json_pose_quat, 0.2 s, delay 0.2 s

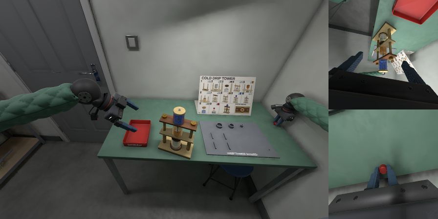R 693 -908 18, 0 0 -100, 99 -17 0, 21. L 559 69 306, 10 -65 -75, 99 -3 16, 110. Base. Camera 146 -14 686, 76 -9 -64, -12 -99 0
{"right": {"position": [0.693, -0.908, 0.018], "rotation": [0.001, 0.764, 0.645, 0.001], "gripper": 0.021}, "left": {"position": [0.559, 0.069, 0.306], "rotation": [0.292, 0.691, 0.631, -0.197], "gripper": 0.110}, "base": [0.000, 0.000, 0.000]}

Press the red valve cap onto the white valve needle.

{"right": {"position": [0.691, -0.898, 0.050], "gripper": 0.000}, "left": {"position": [0.559, 0.069, 0.305]}}
